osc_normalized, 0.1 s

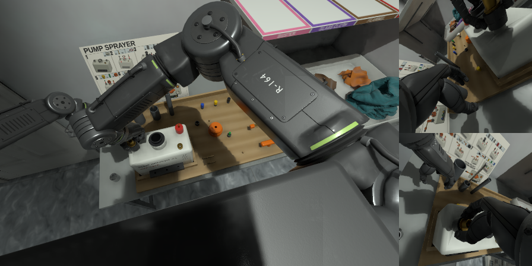R 392 140 195, -20 12 -97, 84 -48 -23, 29, tips 14 17 104, 20 59 105, 5 58 105, -9 36 47, -18 35 43. L 513 209 131, 0 0 -100, -18 98 0, 49, tips 12 -8 104, 20 -69 105, 5 -70 105, -8 -34 55, -18 -33 50. Base. Head -15 61. Camera 117 -13 682, 46 -13 -88, -26 -97 0

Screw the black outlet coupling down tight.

[0.000, 0.000, 0.000, 0.000, 0.000, 0.000, 0.26, 0.000, -0.010, 0.000, 0.000, 0.010, 0.001, 0.000, 0.009, 0.000, 0.000, 0.000, 0.000, 0.000, 0.000, 0.000, 0.000, 0.000, 0.000, 0.000, 0.000, 0.000, -0.22, 0.000, 0.000, 0.000, 0.000, 0.000, 0.000, 0.000, 0.000, 0.000, 0.000, 0.000, 0.000, 0.000, 0.000, 0.000, 0.000, 0.000, 0.000, 0.000, 0.000]
